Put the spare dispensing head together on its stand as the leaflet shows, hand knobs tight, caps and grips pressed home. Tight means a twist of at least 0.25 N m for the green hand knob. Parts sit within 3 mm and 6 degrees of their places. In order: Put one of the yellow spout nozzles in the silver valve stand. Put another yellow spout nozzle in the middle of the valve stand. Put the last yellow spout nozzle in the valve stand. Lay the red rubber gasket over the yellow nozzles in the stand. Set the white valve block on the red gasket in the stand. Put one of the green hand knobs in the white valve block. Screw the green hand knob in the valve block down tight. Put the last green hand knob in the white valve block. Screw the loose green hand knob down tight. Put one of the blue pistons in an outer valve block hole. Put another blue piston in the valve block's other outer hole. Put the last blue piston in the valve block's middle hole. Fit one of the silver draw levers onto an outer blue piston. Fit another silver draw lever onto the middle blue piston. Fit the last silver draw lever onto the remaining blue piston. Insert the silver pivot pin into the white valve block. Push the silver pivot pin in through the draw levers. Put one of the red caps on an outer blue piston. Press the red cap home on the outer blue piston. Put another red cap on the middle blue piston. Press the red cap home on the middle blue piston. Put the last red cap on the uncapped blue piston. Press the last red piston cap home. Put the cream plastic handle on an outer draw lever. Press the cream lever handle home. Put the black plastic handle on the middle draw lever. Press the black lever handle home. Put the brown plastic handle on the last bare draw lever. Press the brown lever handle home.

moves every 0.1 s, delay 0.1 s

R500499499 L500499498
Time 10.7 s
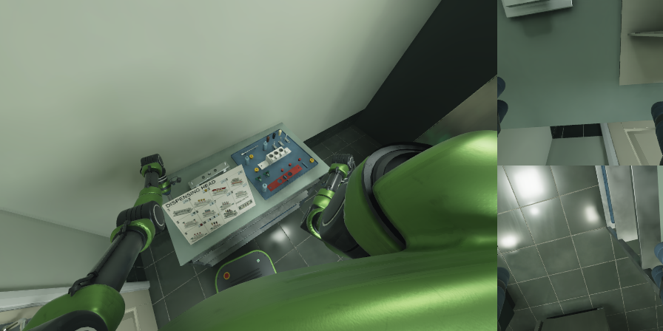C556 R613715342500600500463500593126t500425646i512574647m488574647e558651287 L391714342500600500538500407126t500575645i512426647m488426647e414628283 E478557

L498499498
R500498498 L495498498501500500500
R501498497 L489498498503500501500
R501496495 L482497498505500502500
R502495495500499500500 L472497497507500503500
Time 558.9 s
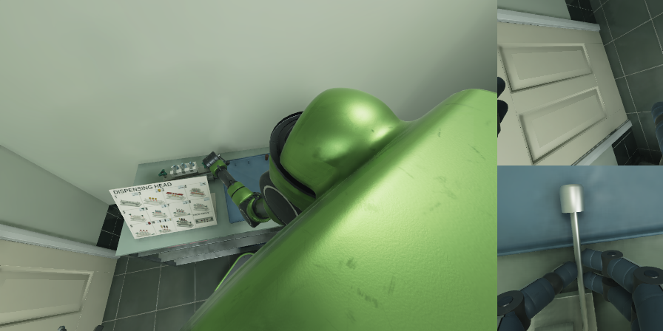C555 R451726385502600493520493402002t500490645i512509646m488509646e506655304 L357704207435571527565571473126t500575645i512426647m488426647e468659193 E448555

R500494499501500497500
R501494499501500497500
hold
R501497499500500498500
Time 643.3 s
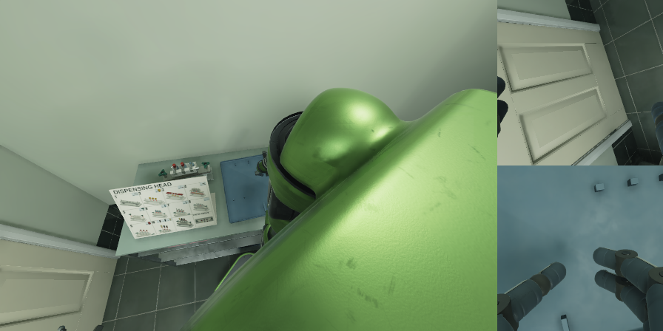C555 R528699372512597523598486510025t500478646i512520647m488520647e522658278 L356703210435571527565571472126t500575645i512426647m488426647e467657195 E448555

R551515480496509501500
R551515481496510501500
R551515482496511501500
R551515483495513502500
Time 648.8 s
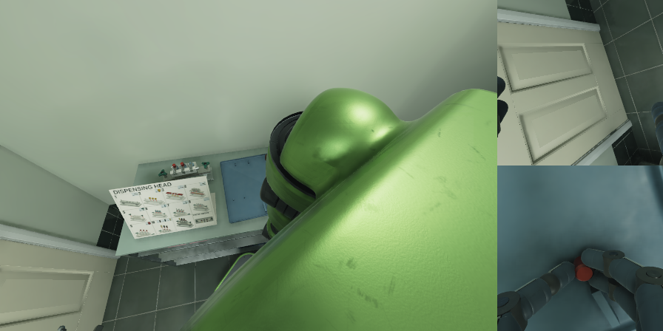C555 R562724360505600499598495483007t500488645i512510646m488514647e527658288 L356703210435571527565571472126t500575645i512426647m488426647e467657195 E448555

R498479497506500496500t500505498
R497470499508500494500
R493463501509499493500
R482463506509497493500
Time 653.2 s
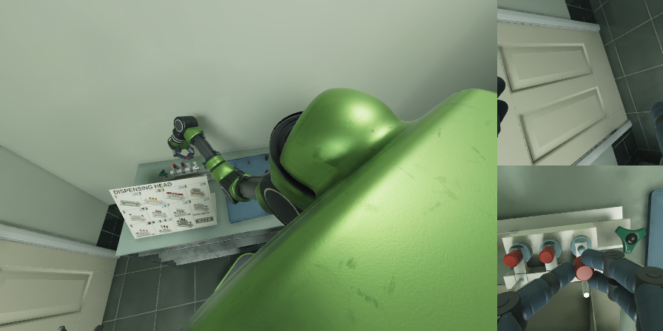C555 R415680386503600507597495524007t500488645i512510646m488513646e486640324 L357704207435571527565571473126t500575645i512426647m488426647e469659193 E448555

R501512501495500496500
R501505500
Ri500501500m500492497
hold
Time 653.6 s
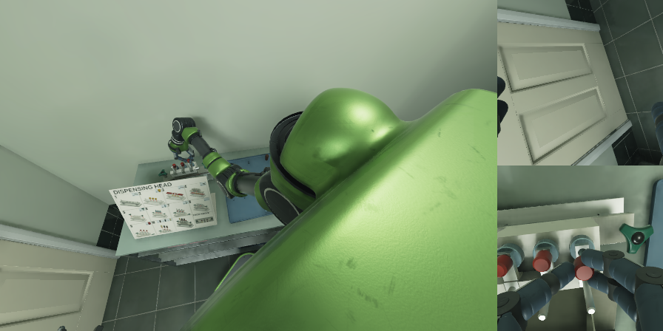C555 R415685385508600501597492525007t500488645i512510646m488513646e485638325 L357704207435571527565571473126t500575645i512426647m488426647e469658193 E448555

hold
R501499500
Rt500504499m500493498
Rt500503499m500494498
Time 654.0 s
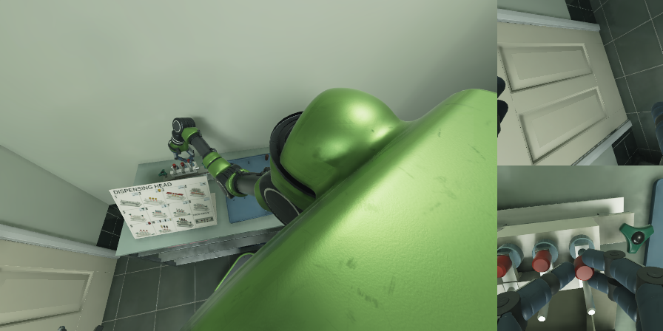C555 R415685386508600501597492525007t500488645i512511646m488513646e485638326 L357704207435571527565571473126t500575645i512426647m488426647e468658193 E448555

hold
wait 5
R502501500
R502502501500500501500
R502503501
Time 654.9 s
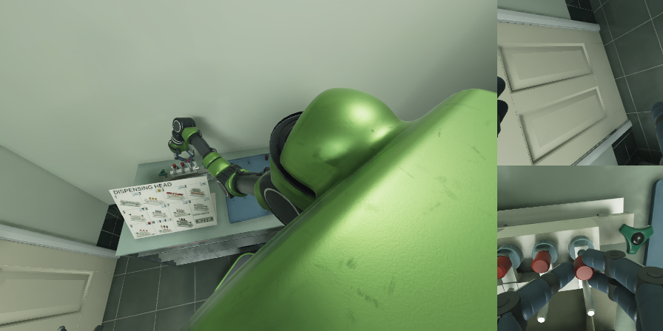C555 R415685386508600501597492525007t500487645i512511646m488514646e485638326 L357704207435571527565571473126t500575645i512426647m488426647e468659193 E448555

hold
R501500499
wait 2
R502499500
R502500500
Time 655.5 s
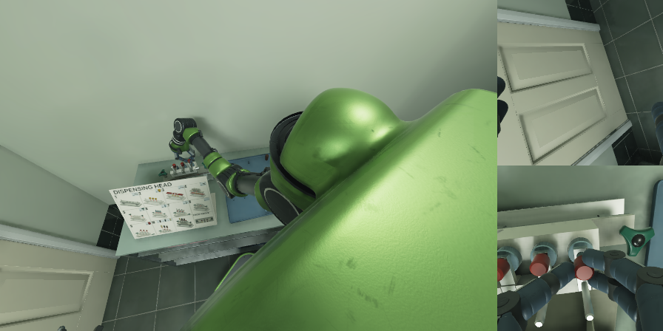C555 R415686386507600501597493525007t500487645i512511646m488514646e485638325 L357704207435571527565571473126t500575645i512426647m488426647e468659193 E448555

R502501500
R502502500
R501503500
R501504499
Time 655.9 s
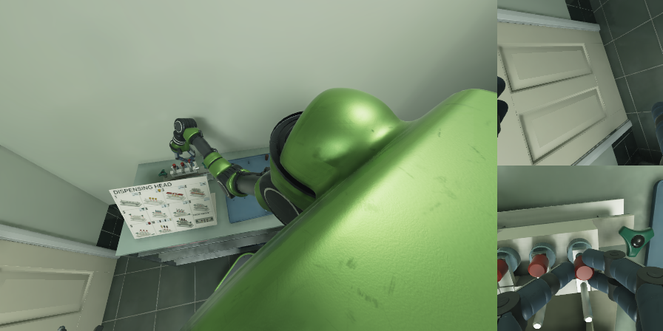C555 R416686386507600501597493525007t500487645i512511646m488514646e485639326 L357704207435571527565571473126t500575645i512426647m488426647e468659193 E448555

R501503499
hold
hold
hold
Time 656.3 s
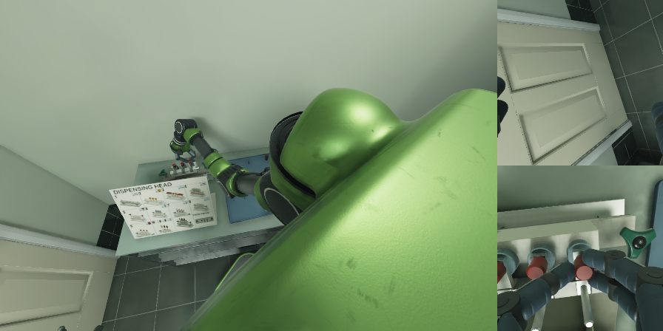C555 R416687386507600501597493525008t500487645i512511646m488514646e485639326 L357704207435571527565571473126t500575645i512426647m488426647e468659193 E448555

hold
R501500499
R501502500
R501503499
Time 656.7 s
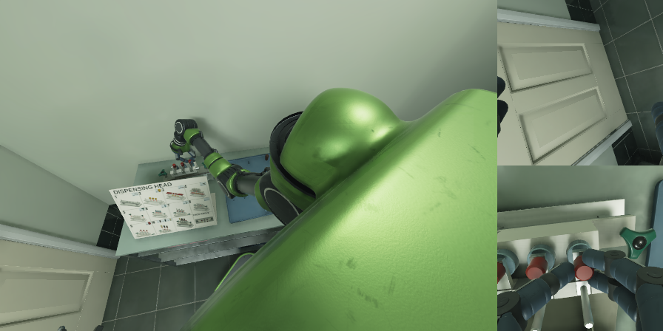C555 R416687386507600501597493525008t500487645i512511646m488514646e486639325 L357704207435571527565571473126t500575645i512426647m488426647e468659193 E448555

R501503499
hold
hold
hold
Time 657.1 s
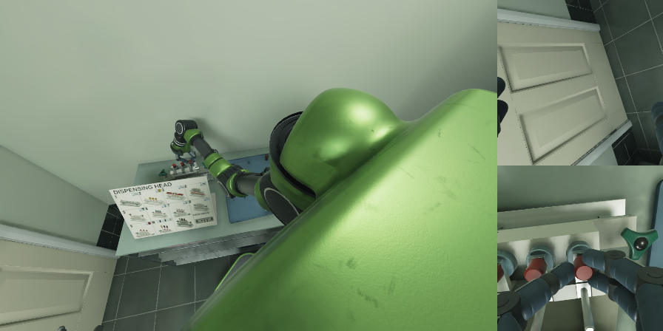C555 R416689386507600501597493525008t500487645i512511646m488513646e486639325 L357704207435571527565571473126t500575645i512426647m488426647e468659193 E448555

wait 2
Rt500502499m500497499
Rt500499500m500499500
Rt500498500i500502500m500502500
Rt500497500i500503500m500503500
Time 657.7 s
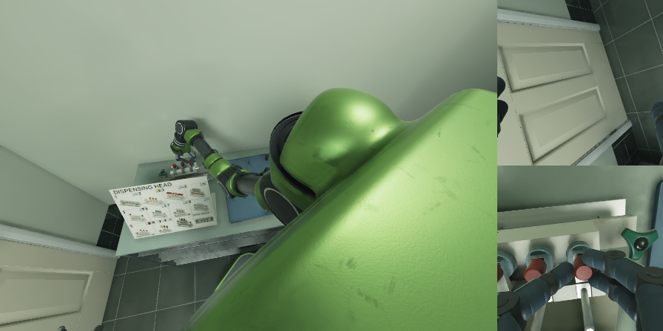C555 R416689386507600501597493525010t500486645i512511646m488514647e486639325 L357704207435571527565571473126t500575645i512426647m488426647e468659193 E448555

Rt500497500i500504500m500504500
hold
Rt500498500i500503500m500501500
Ri500503501
hold
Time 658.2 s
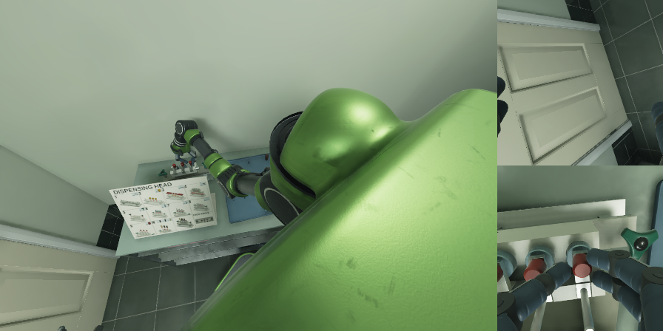C555 R416689386507600501597493525017t500482645i512516646m488518647e486639325 L357704207435571527565571473126t500575645i512426647m488426647e468659193 E448555

hold
R501494500t500499500i500501500
R503488500t500503501i500496500m500495500
R509486502t500504501i500495500
R514489503t500504500m500495500
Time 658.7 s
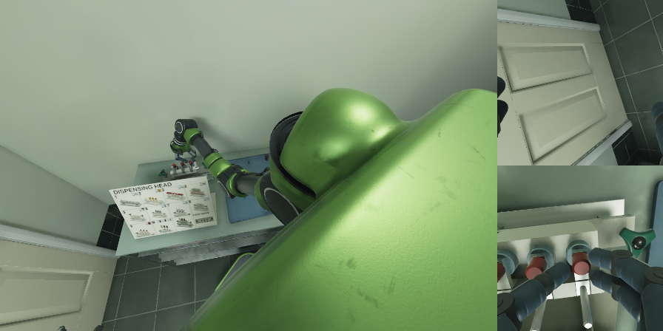C555 R416686387507600501597493525013t500484646i512514647m488515647e486639325 L357704207435571527565571473126t500575645i512426647m488426647e468658193 E448555

R514494502t500503499i500497499m500497499
Rt500502500i500499500m500499500
R504499500t500501500
hold
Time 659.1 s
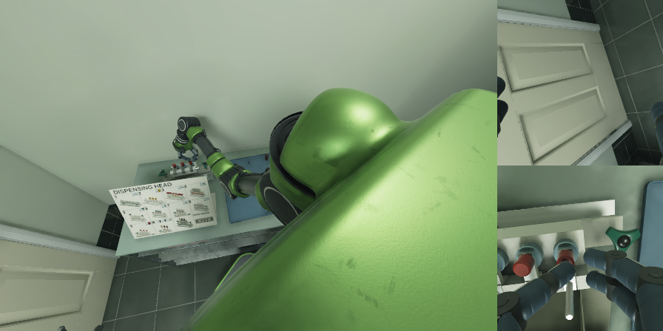C555 R420685387507600501597493525008t500487646i512512647m488512647e487640325 L357704207435571527565571473126t500575645i512426647m488426647e468659193 E448555

hold
hold
R500500499
R500502499
R500504499
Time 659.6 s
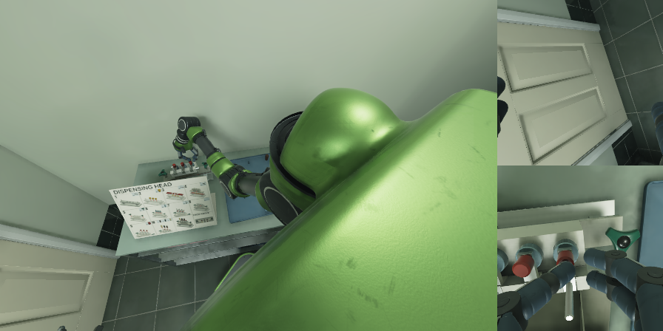C555 R420685388507600501597493525008t500487646i512512647m488512647e488640325 L357704207435571527565571473126t500575645i512426647m488426647e468659193 E448555

R500505499
R500505500
R501506499
R501507499
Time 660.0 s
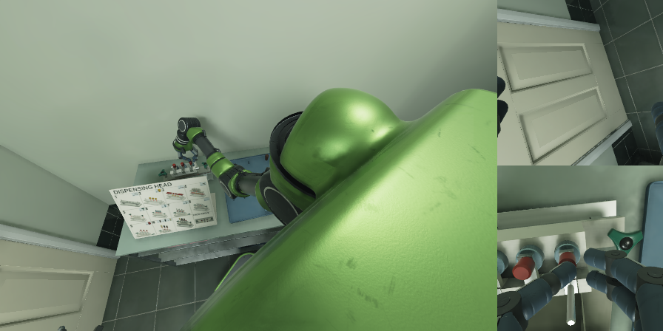C555 R419686388507600501597493525006t500489645i512512647m488512647e487640326 L357704207435571527565571473126t500575645i512426647m488426647e468659193 E448555

R501508499t500498501
R502509500t500497502
R502509500t500496502
R503509500t500495503
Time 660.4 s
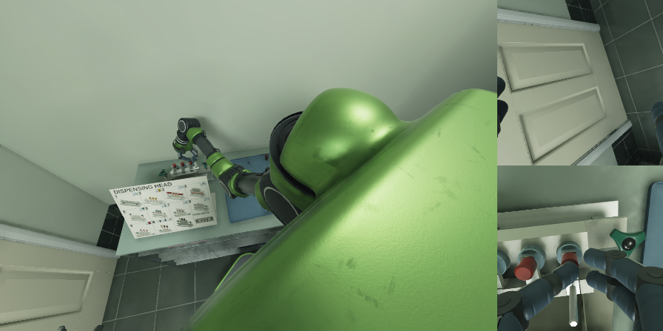C555 R418686388506600501597494525004t500491644i512512647m488512647e487639326 L357704207435571527565571473126t500575645i512426647m488426647e468659194 E448555

Rt500493503
hold
Rt500492504
Rt500491504
hold
Rt500490505
Rt500489505
Rt500489505
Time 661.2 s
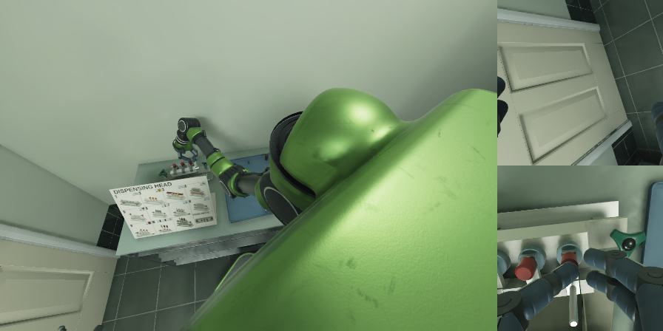C555 R419685391506600501597494524006t500490645i512512647m488512647e487638328 L356703210435571528565571473126t500575645i512426647m488426647e467657196 E448555

Rt500488505
Rt500488504
R503512499t500488504
Rt500488504
R502513499t500488504
Rt500487504
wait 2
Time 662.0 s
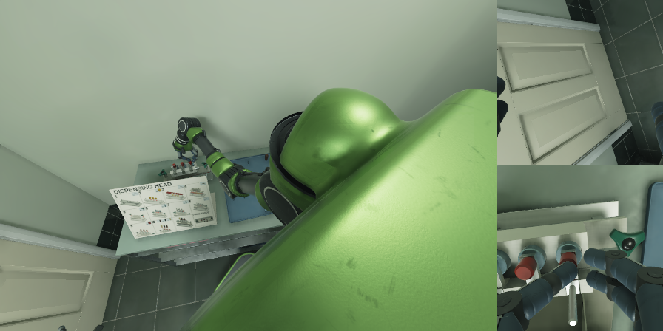C555 R418685391506600501597494524006t500489645i512512647m488512647e486638329 L356703210435571528565571473126t500575645i512426647m488426647e467657196 E448555

R503510499501500499500t500486505
R503506499502500500500t500485505
R503500499504500502500
R502492499507500505500
R502479499510500508500
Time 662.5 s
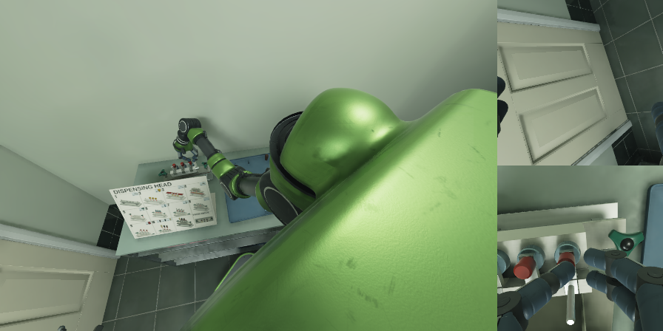C555 R419684390503600505597496524013t500482648i512512647m488512647e488640326 L356703210435571527565571472126t500575645i512426647m488426647e467657196 E448555

R505467499513500510500
R513457499514502511500t500506498
R524458501514504510500t500511497
R537470504511507508500t500511496
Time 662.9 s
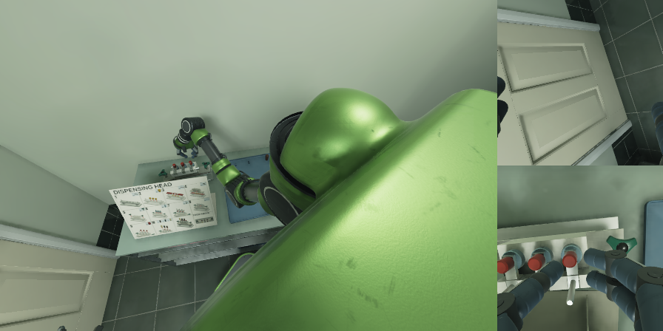C555 R422674388492598519597503523015t500480648i512512647m488512647e495647317 L358704207435571527565571473126t500575645i512426647m488426647e469658193 E448555

R547486508508510506500
R553499511504512504500
R555507513502514503500t500499500i500502500m500501500
R557510513501514502500t500499500
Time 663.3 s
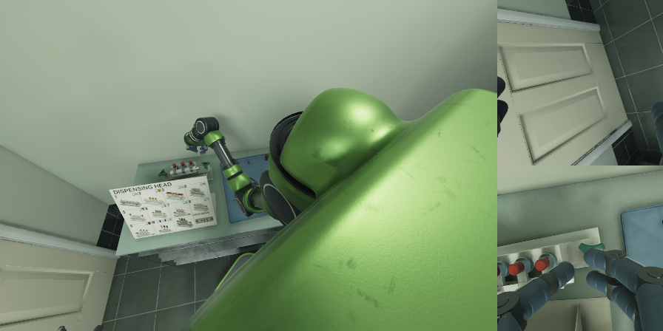C555 R437671392489596527599508512009t500486645i512512647m488513647e504652312 L357704207435571527565571473126t500575645i512426647m488426647e468659194 E448555

R558511513501515502500t500497500i500503500m500503500
R557512513501515502500
R555512513501516502500t500496500i500504500m500504500
R553513513500516501500i500503500
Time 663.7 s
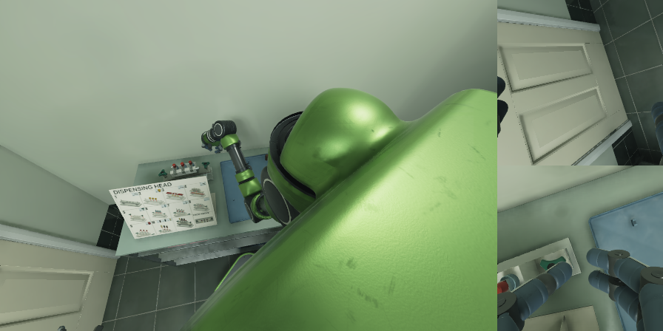C555 R456675396491595530599511495015t500483645i512515647m488515647e512655306 L357704207435571527565571473126t500575645i512426647m488426647e468659193 E448555

R553513512500516501500t500497500i500504500m500504500
R554513512500516501500t500498500
R554512512500516501500t500497500i500504500m500504500
R554512512500516501500
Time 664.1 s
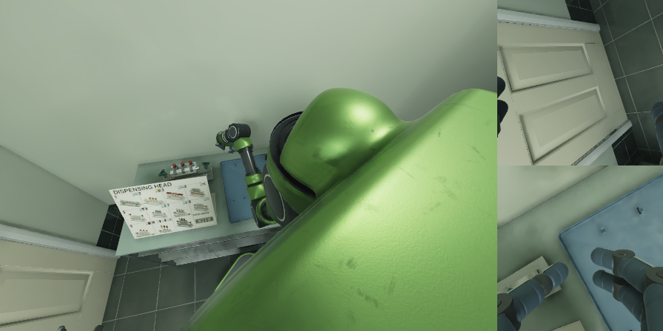C555 R474678403495595531596512476022t500480646i512519647m488519647e517655303 L356703210435571527565571472126t500575645i512426647m488426647e467657195 E448555

R554512512500517501500t500496500i500504500m500503500
R554513513500517501500
R554513514500517502500t500496500i500503500m500503500
R555513514500516501500m500503500
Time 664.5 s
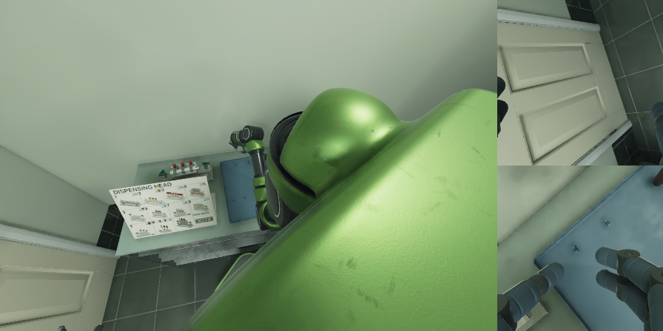C555 R491682407499595531590514459029t500476646i512523647m488522647e520656301 L356703210435571527565571472126t500575645i512426647m488426647e467657195 E448555

R555513513499516501500
R555513513499516501500i500501500
R554512515499516501500
R554513516499516501500
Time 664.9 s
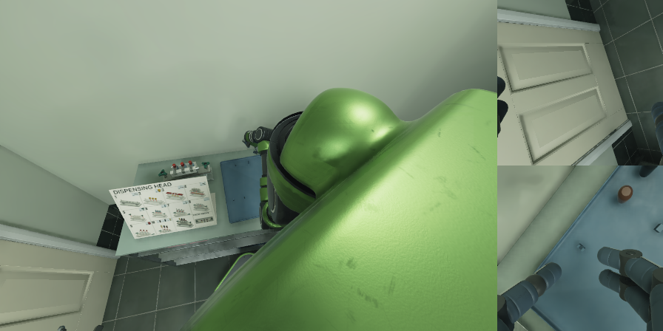C555 R509687412503596529581515443033t500474646i512524647m488524647e523656302 L356703210435571527565571472126t500575645i512426647m488426647e467657195 E448555

R554513517499515501500
R553514517499515501500
R551514518498514501500
R551513518498514501500
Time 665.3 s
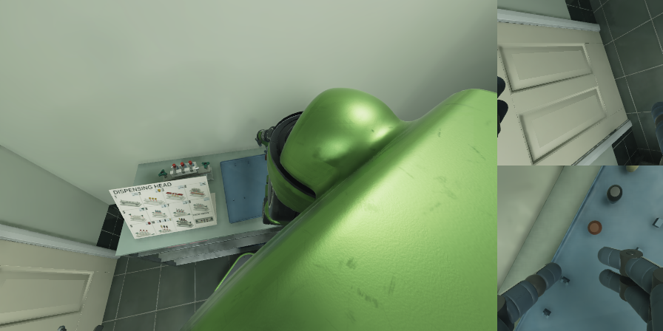C555 R526691418506596527570515430033t500474646i512524647m488525647e526655306 L356703210435571527565571472126t500575645i512426647m488426647e467657195 E448555

R551512519497513500500
R552513517496512500500
R552513517495512501500
R552514516494511502500
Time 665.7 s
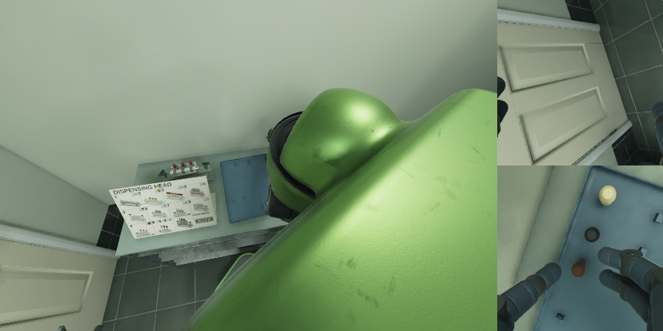C555 R543696424508597521559512420033t500474646i512524647m488525647e530652314 L356703210435571527565571472126t500575645i512426647m488426647e467657195 E448555

R549515515492510502500
R539522512489507503500
R528529509486505503500
R515530506486502504500
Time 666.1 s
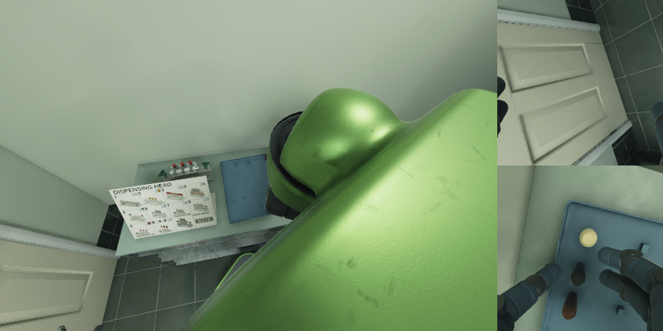C555 R556703428506599509551505414033t500474646i512524647m488525647e536647325 L356703210435571527565571472126t500575645i512426647m488426647e467657195 E448555

R507525503488501503500
R503517500491500503500
R502509498494500502500
R501504498
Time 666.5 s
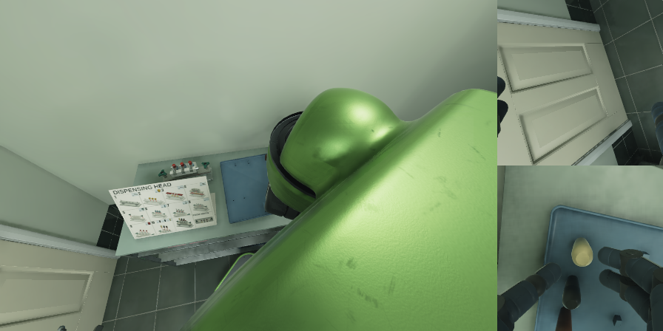C555 R558711429503600497550496414033t500474646i512524647m488525647e540641334 L356703209435571527565571472126t500575645i512426647m488426647e467657195 E448555

hold
R500499499
hold
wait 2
R501503499
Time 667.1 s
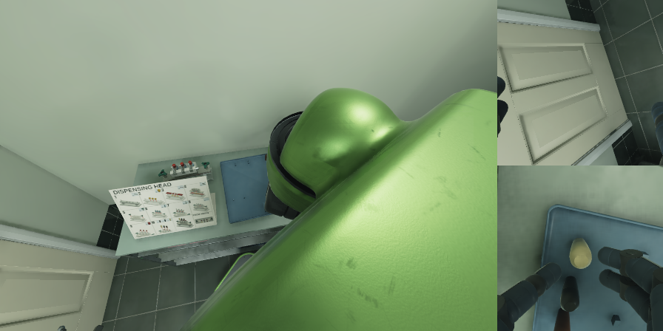C555 R558711429503600496550495414033t500474646i512524647m488525647e540640335 L356703209435571527565571472126t500575645i512426647m488426647e467657195 E448555

R502507500
R503512500
R502514499500501500500
R501514498
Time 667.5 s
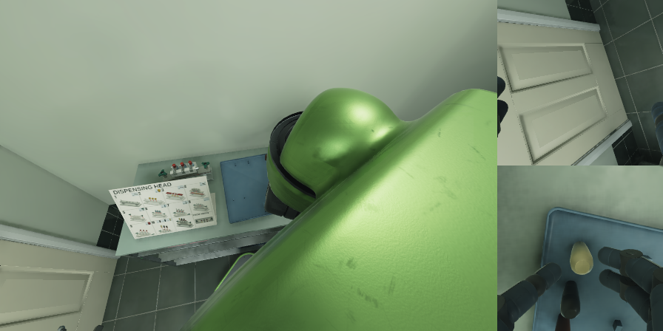C555 R559715429502600496550495414033t500474646i512524647m488525647e541639336 L356703209435571527565571472126t500575645i512426647m488426647e467657195 E448555

R500511499
R500508499500500500500
R500506499
R500503499
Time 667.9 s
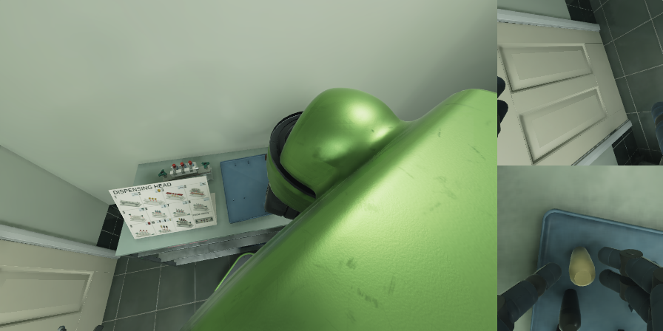C555 R559718429502600495550495413033t500474646i512524647m488525647e541638337 L356703209435571527565571472126t500575645i512426647m488426647e467657195 E448555

hold
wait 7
Rt500509500i500494500m500494500
Rt500511500
Rt500505500m500494500
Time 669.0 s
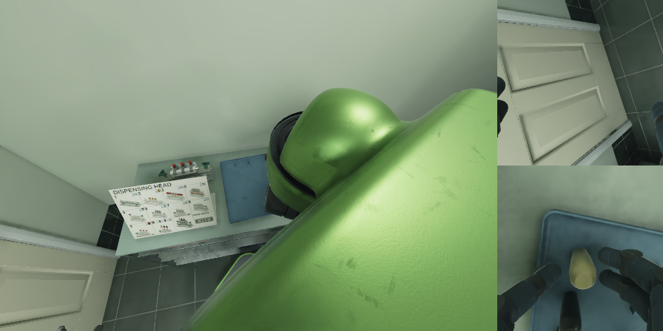C555 R559719429502600495550495413027t500478646i512522647m488522647e541638337 L356703209435571527565571472126t500575645i512426647m488426647e467657195 E448555

Rt500504500i500494500m500494500
Rt500502499i500498499m500498499
Rt500506498i500497498m500497498
Ri500498499m500497498
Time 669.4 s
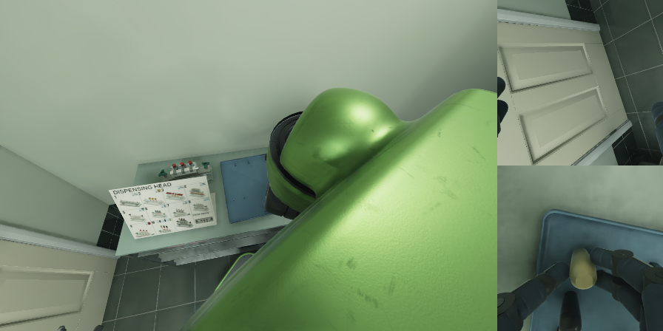C555 R559719429502600495550495413017t500483646i512517647m488518647e541638337 L356703209435571527565571472126t500575645i512426647m488426647e467657195 E448555

hold
Rm500496499
Ri500497499
hold
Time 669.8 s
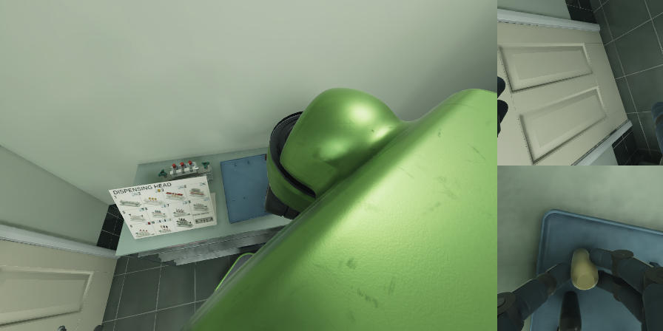C555 R559719429502600495550495413016t500484645i512517646m488518646e541638337 L356703209435571527565571472126t500575645i512426647m488426647e467657195 E448555

hold
R500497498501500500500
R500494498503500499500
R500490498506500498500
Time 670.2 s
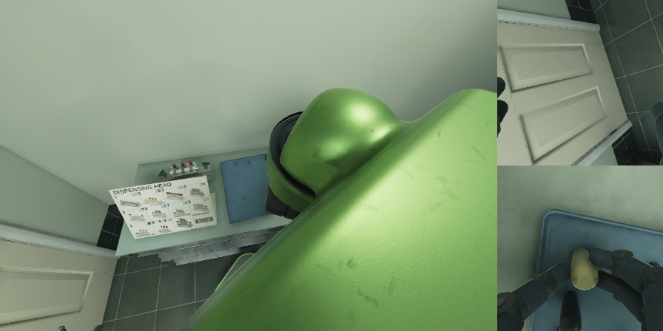C555 R559718429503600496550495413016t500484645i512516646m488518646e541639336 L356703209435571527565571472126t500575645i512426647m488426647e467657195 E448555

R499485497509500497500
R498475496512500496500
R497464496515500495500
R496455495517499495500
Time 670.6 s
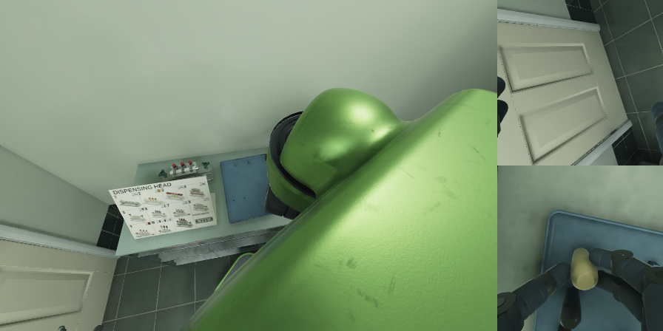C555 R559713429506600506550502413016t500484645i512516646m488518646e538645327 L356703209435571527565571472126t500575645i512426647m488426647e467657195 E448555

R493450494518499495500t500505499
R485451492516498495500i500497499m500495499
R475456489514497496500t500505498i500496499
R465465487510495498500t500505498m500494499
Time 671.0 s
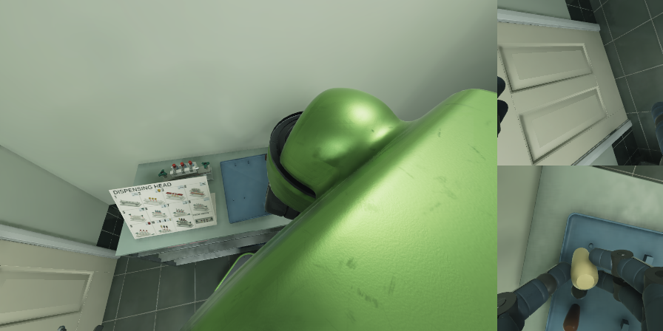C555 R556698428512596525551516416015t500485645i512516646m488518646e533652315 L356703209435571527565571472126t500575645i512426647m488426647e467657195 E448555

R458472485506493499500
R454478484503493500500
R451481483501492500500m500495498
R449483482501492501500
